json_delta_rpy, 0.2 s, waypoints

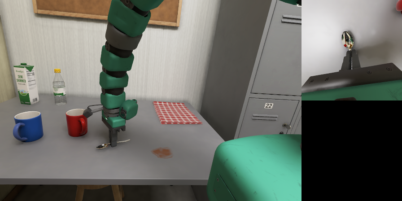R 449 385 13, 1 0 -100, 85 52 1, 5. Camera -80 302 362, 95 -9 -31, -7 -99 8

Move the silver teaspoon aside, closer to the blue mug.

{"arm": {"position": {"x": -0.2, "y": 0.5, "z": 14.6}, "rotation": {"roll": 0.1, "pitch": 0.6, "yaw": -0.2}, "grip": 0.00}}
